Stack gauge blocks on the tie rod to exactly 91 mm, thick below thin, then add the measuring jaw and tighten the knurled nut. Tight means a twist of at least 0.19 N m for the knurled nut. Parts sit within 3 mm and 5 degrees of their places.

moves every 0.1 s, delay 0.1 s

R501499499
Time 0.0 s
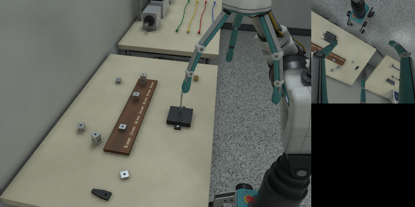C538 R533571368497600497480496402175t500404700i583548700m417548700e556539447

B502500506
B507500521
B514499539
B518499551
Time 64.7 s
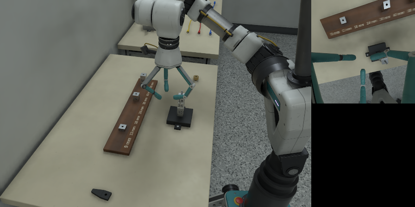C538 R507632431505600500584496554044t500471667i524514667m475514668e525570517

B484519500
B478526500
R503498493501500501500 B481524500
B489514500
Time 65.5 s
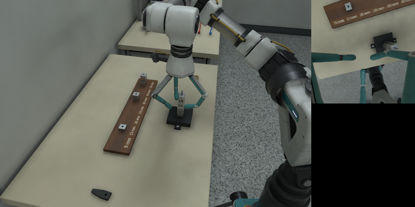C538 R515633420504600501584496554044t500471667i524514667m475514668e534570507

hold
hold
hold
hold
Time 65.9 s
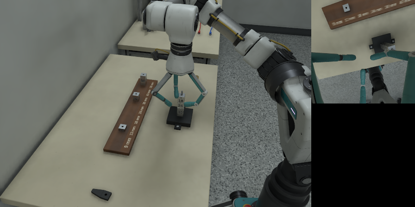C538 R515632421504600500584496554044t500471667i524514667m475514668e533570507

hold
hold
R494502492
R486506483500499500500
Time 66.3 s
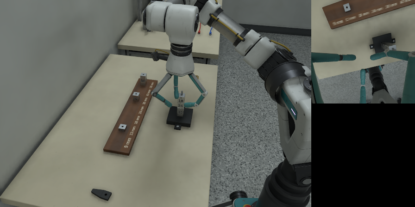C538 R515632421504600500584496554044t500471667i524514667m475514668e533570507

R475512470
R468517461500498500500
R462520454500498500500
R458522451500497501500
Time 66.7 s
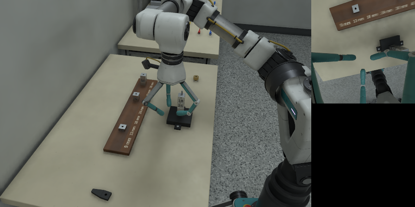C538 R508636412505600500584496555044t500471667i524514667m475514668e528571500

R456523448500496501500
R454524447500496501500e476513446
R454524446500496501500
R453523446500497501500
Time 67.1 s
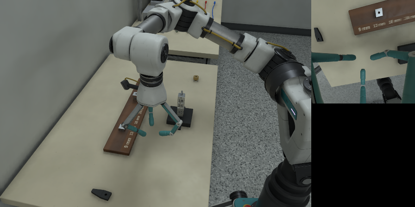C538 R494643397505600501581495558044t500471667i524514667m475514668e520574484

R454522446500497501500
R455522446499497501500
R456522446499496502500
R457523446499496502500
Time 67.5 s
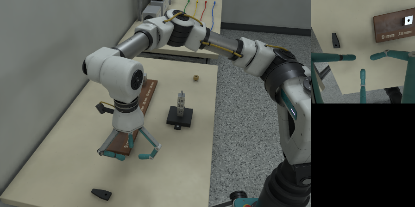C538 R479651380506600501579495561044t500471667i524514667m475514668e514579464

R459523450
R463524456500498501500
R472523468500498501500
R481522479
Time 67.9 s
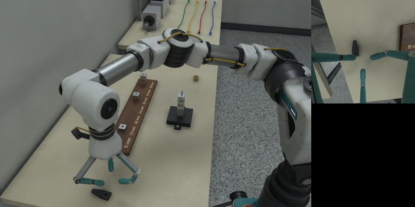C538 R466658365506600501577495563044t500471667i524514667m475514668e512587443

R490515490
R496508496
hold
hold
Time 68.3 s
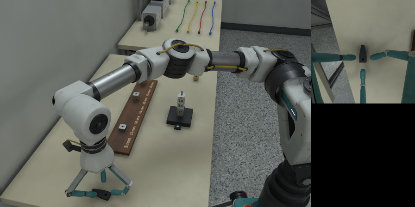C538 R462663362505600501577495564044t500471667i524514667m475514668e513592435

hold
R500507500
R500515500
R500520500
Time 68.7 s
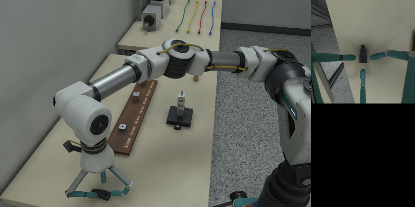C538 R462664362505600501577496564044t500471667i524514667m475514668e512592435

R501519500500499501500
R501513500
hold
hold
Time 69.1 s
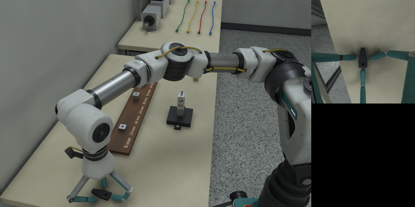C538 R462670362504600501576496565044t500472667i524514667m475514668e512595436

R501501499500500500500
Rt500499501
hold
Rt500502501i498499500m503499500
Rt500504500i496498500m504498500
R502500500m504498500
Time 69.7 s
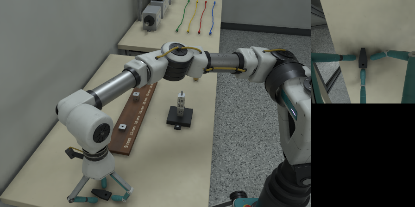C538 R462670362504600501576497565044t500472667i524514667m475514667e512595436

Rt500504500i496498500m504498500
Rt500504501i496497500m504498500
Rt500504501m504498500
Rt500504501i496498500m504498500
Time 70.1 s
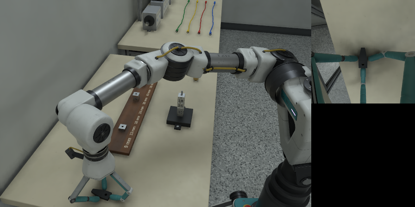C538 R462670362504600501576497565031t500478667i519511667m481511667e512595436

Rt500504500i496498500m500499500
Rt500501499i499499499m501499499
Rt500503498i496497497m505497497
Rm506496497
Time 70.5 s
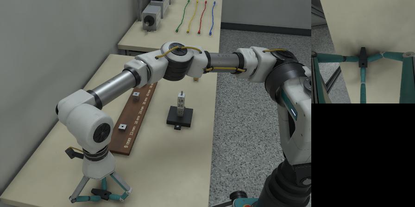C538 R462670362504600501576497565027t500481667i516510668m482510668e512595436

R501498500m505497498
R502489502500501500500
R505479506500503500500
R514470518500508500500t500502499i497498499m502499499
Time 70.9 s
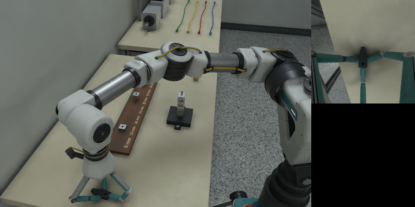C538 R462670362504600501576496565026t500481666i517510667m483509667e512595436

R524468532500513500500
R533469546500519500500m502499499
R539471554500523499500t500503499i496497498m503498499
R542472556500525499500i496497497m504498498
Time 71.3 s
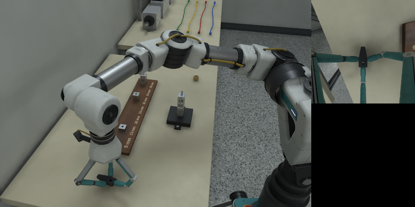C538 R467661370503600500583497556026t500480667i517510667m484509667e511588448

R542473556500526499500
R542476555500526499500
R540477553500527499500t500504498m503499499e517481560
R539478552500527499500e520483558
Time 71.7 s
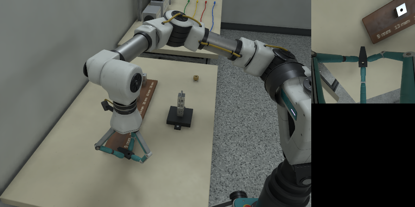C538 R479653387503600499595497531025t500480667i516510667m485509666e514580470

R538478551501527499500e522482553
R537479550501527499500
R536479549501527498500
R536477549500527498500
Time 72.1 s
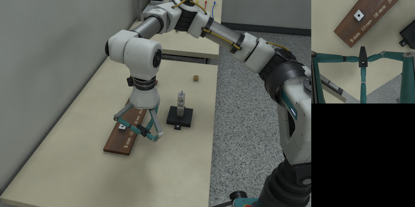C538 R491647403502600497600498503025t500481666i517510667m485510666e521574488

R538475550500526499500
R539475552500526499500i496496497m502498499
R539476553501526499500e539492551
R540476555501526499500e543494551
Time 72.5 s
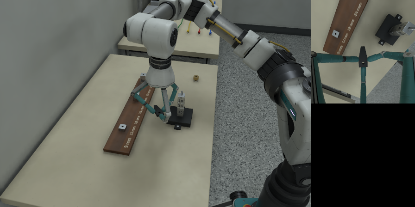C538 R501640418502600496597497475025t500481666i517510667m485510666e531571504

R541476556501526499500
R541482554501524499500
R538490550501521499500
R528502537501516499500
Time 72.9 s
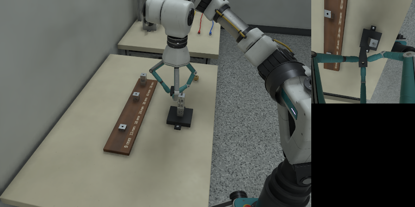C538 R512633433501600496588497452025t500481666i517510667m485509666e545569520

R518511523501511499500
R509512511
hold
hold
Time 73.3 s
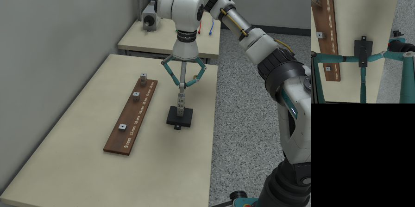C538 R520635446501600496578496437025t500481666i517510667m485509666e552573528

hold
hold
hold
R500500497501501498500i495495497m501499500
R499501495502502497500
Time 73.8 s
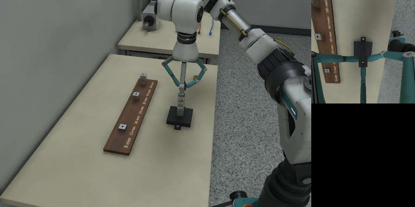C538 R520636446502600496577496437025t500481666i517510667m485509666e553573529

R499503495
R500505496
R501506498
R501506499
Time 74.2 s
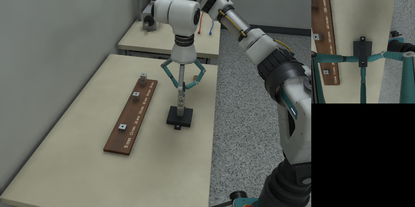C538 R520637445505600498576495435025t500481666i516509667m484509667e550573527

R501506499
R501506499
R501506499
R501506499
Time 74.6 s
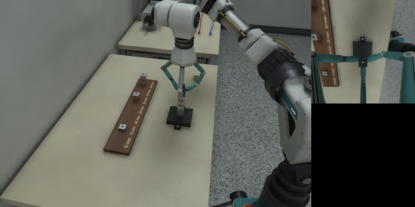C538 R520639445505600498576495435025t500481666i517509667m484509667e550574527

R501506499e502502502
R501507499
R501507499
R501506499
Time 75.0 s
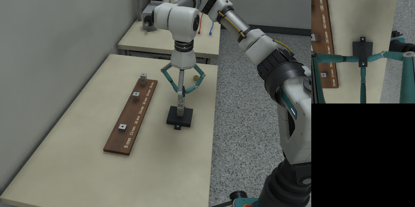C538 R520642445505600498576495435025t500481666i517509667m484509667e550574527

R501504499
R501503499
R501499499
hold
R501498499
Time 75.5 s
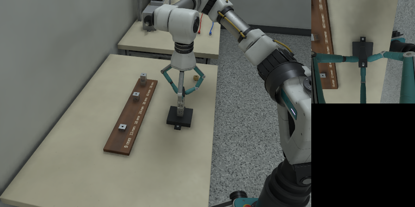C538 R520643445504600498576495435025t500481666i516509666m484509667e550575528

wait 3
Rt500502499i497496498
Rt500501500i499498499m501500500
Rt500499500i501500500m499500500
Rt500499500i501501500m499501500
Rt500498500i502501500m498501500
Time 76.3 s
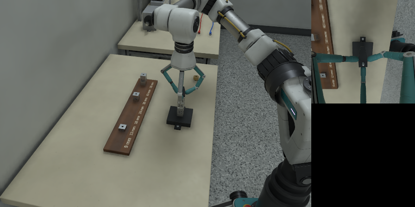C538 R520643445504600498576495435026t500480666i517510667m484510667e550575528

Rt500498500i502501500m497501500
Rt500495500i504503500m494503500
Rt500494500i506504500m493504500
hold
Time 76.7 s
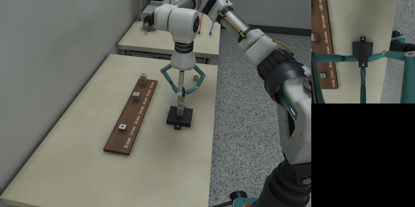C538 R520643445505600498576495435034t500476666i520511667m480511667e550575528

Rt500498501
R501498499t500499501i501500501
R501492499
R501484499
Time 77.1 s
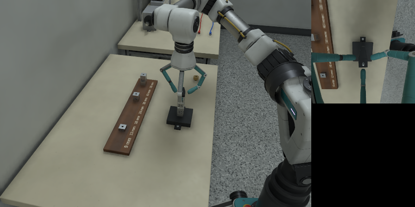C538 R520643445505600498576495435045t500472667i525514667m475514667e550575528

R502476500500497500500
R503470500500492501500
R504470504499487501500
R504472508499483501500
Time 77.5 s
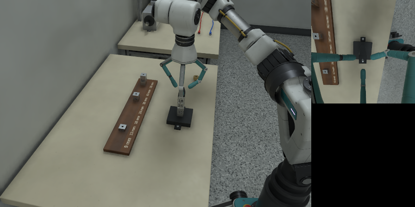C538 R520636446504600498579495438045t500471667i525514668m475514667e551573527

R505478513499483502500
R505484516499484502500
R505490516499486502500
R504494514499489501500
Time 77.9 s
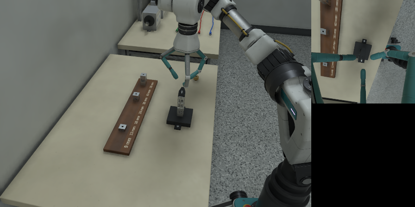C538 R521630449503600497587496452045t500471667i525514668m475514667e554573530

R503497510
hold
hold
hold
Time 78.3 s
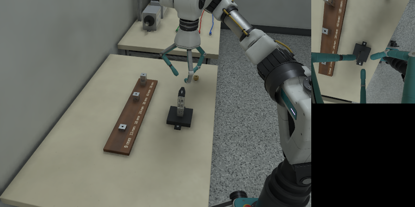C538 R522628453503600496592496460045t500471667i525514668m475514667e557576533

hold
R500492502
R499487507
R497489520e514505510
R495496532e520513517
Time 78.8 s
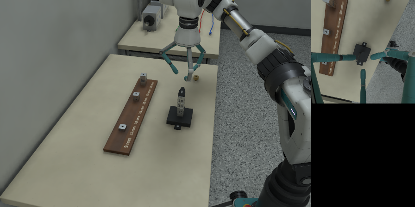C538 R522626454503600496592496460045t500471667i525514668m475514667e557575533

R493503541e524519521
R493505543
R494505536
R496504528501500500500
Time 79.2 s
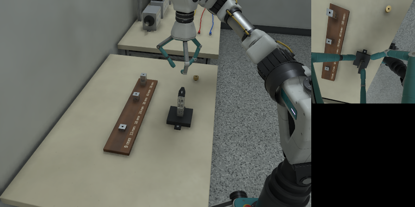C538 R520627466503600496592496460045t500471667i525514668m475514667e564579538

R498502516
hold
R501499502
hold
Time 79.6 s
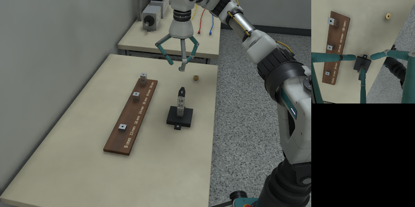C538 R519628472503600496592496460045t500471667i525514668m475514667e567583541

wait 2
B499500499
B494498489
B485495472
B475492454
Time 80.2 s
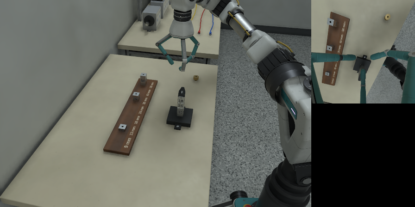C538 R520628473503600497591496459045t500471667i525514668m475514667e570583542

B469491444
B469491445
B475493455
B485496472
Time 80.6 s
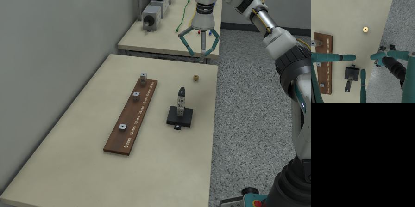C538 R543628492502600496584496447045t500471667i525514668m475514667e601583552

hold
hold
hold
hold
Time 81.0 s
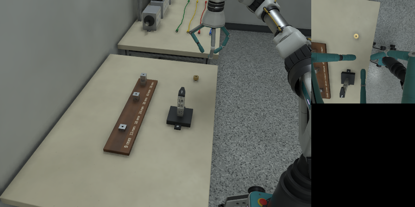C538 R550628496502600496582496443045t500471667i525514668m475514667e611582553

hold
hold
hold
R501499499
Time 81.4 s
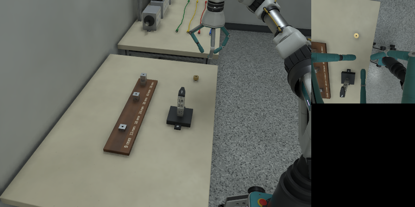C538 R550628496502600496582496443045t500471667i525514668m475514667e612583554

hold
hold
Rt500497504i502501503m498501504
Rt500482518i514508517m486508518
Rt500458529i535520529m465520529
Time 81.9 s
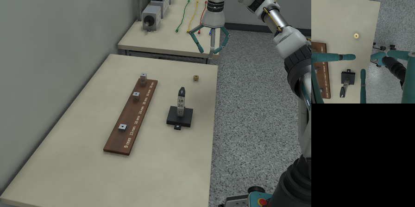C538 R550628496502600496582496443047t500470669i526515669m474515668e612583554

Rt500446524i542524525m458524525
Rt500459510i533519512m467519512
Ri518511502m482511502
Rt500493499i511506499m489506499
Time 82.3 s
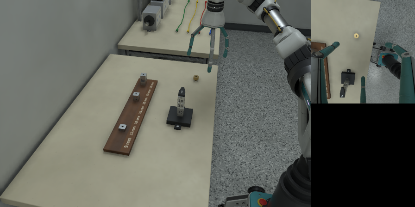C538 R550628496502600496582496443166t500408700i576544700m424544700e612583554

Rt500497500m494503499
Ri503502500
R500501501500496500500t500507500i494497500m506496500
R498506505500489500500t500512500i489494500m511494500
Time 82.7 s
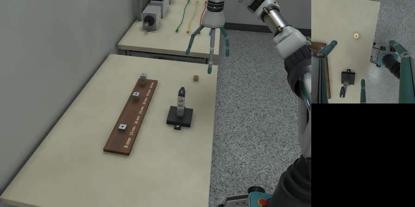C538 R550628496502600496582496443175t500404700i584548699m417548699e612583554

R496511510500483500500t500511500i490494500m510494500
R495515512500478500500t500511500i491495500m510495500
R495515512500476500500t500512500i490494500m510494500
R496515511500474500500t500511500i490494500m510494500
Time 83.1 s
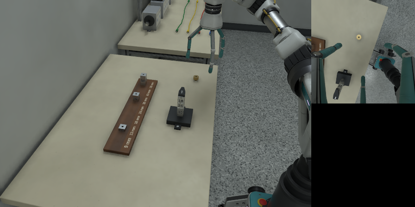C538 R549632499503600496591496458145t500421700i569540700m432539700e612585555

R496514510500474501500t500511500i490494500m510494500
R496513510500474501500t500511500i490494500m510494500
R496513510500475500500t500511500i490494500m510494500
R496513511501475500500t500511500i490494500m511494500e507507503
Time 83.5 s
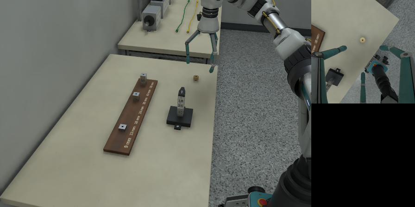C538 R548636503504600497599496484114t500437700i555531700m445531699e614589556

R496512511501474500500t500512500i490494500m511494500e507507503
R497512510500474500500t500512500i490494500m511494500
R497512510500474500500t500512500i489494500m510494500
R497513510500474500500t500512500i489494500m510494500
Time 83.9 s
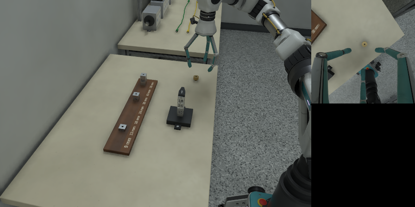C538 R547641507505600498599496512082t500453700i542524700m460523699e615591557

R497513510500474501500t500512500i489494500m510494500
R497513510500474501500t500512500i489494500m510494500
R497514510500475500500t500503499i497498499m503498499
R496516511500475500500t500507498i491495498m509495498
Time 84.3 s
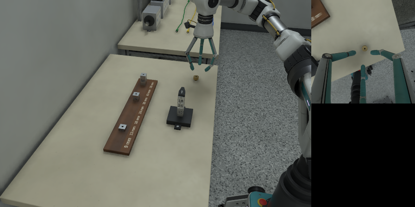C538 R546645510505600499592496539051t500469700i528516700m472516700e616594557

R497517510500477500500t500503500i497498500m503498500
R498519508500481500500t500503500i496498500m504498500
R499516505500486500500t500499501i501501501m499501501
R499511502t500500501
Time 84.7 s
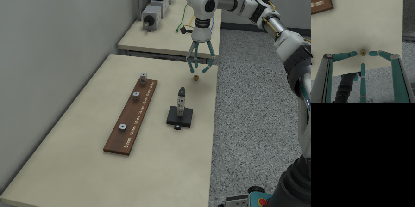C538 R545650514505600500581496558042t500472699i524513699m477513699e618597558

hold
hold
hold
hold
R501507498
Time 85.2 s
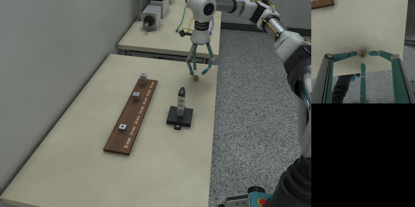C538 R545653515505600500577496563043t500472700i524514699m476514699e618598558

R501515498501500501500
R501521497
R500520497e506504502
R500513497
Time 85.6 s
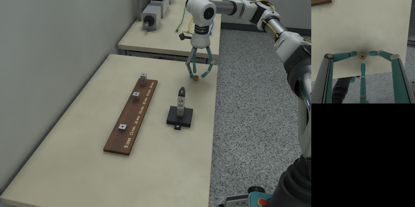C538 R545658514504600501577496563043t500472700i524514699m476514699e619599559

hold
R501502498
hold
hold
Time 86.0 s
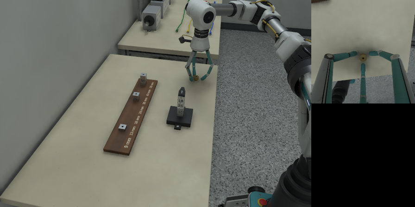C538 R545660514504600501577496563043t500472700i524514699m476514699e619599559

hold
R500499499t500504499i498499500m502499500
R499499500t500506499i496498500m504498500
Rt500505500i496498500m504498500
Rt500504500i496498500m504498500
